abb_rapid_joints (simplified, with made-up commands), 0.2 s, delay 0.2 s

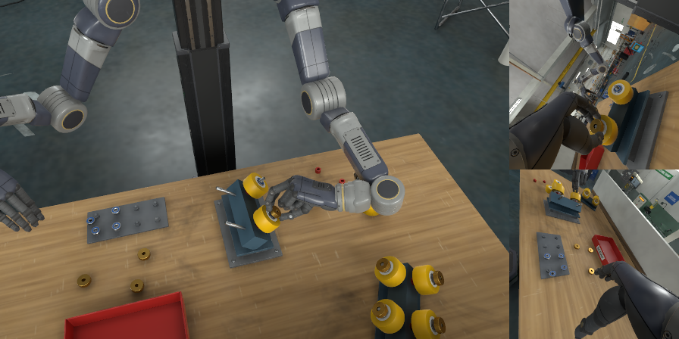R joints 70 44 -19 76 56 -113 -74, 389 -492 153, 0 1 -100, 71 70 0, 96, tips 15 -12 123, 21 106 124, 4 106 125, -13 107 122, -28 104 102. L joints 7 52 -2 30 75 -114 -129, 523 58 125, 0 -71 -70, 57 57 -59, 21, tips 15 -28 124, 24 -63 125, 6 -64 126, -10 -43 56, -22 -42 51. Torso joints 665. Base. Camera 1010 -122 870, -63 16 -76, 25 97 0
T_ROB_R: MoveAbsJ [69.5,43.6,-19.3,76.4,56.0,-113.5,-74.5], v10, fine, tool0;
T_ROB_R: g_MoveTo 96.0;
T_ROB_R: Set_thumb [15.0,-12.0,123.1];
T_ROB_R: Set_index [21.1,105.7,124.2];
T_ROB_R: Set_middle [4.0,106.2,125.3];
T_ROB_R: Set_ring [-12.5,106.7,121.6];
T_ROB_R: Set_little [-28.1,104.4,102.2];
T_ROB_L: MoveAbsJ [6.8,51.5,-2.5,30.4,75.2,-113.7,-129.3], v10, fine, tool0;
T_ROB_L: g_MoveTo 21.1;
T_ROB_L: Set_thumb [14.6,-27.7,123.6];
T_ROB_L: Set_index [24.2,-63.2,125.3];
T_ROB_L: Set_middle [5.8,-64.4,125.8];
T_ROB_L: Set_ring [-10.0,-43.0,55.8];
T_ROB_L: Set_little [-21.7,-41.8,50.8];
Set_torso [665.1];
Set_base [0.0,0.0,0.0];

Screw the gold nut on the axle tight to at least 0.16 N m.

T_ROB_L: MoveAbsJ [6.6,51.6,-2.6,30.4,74.9,-113.5,-129.4], v10, fine, tool0;
T_ROB_L: g_MoveTo 28.9;
T_ROB_L: Set_thumb [14.9,-23.3,124.0];
T_ROB_L: Set_index [24.4,-68.1,125.7];
T_ROB_L: Set_middle [5.8,-69.3,126.2];
T_ROB_L: Set_ring [-10.1,-43.3,55.6];
T_ROB_L: Set_little [-21.3,-41.8,50.8];
Set_base [-0.1,0.0,0.0];
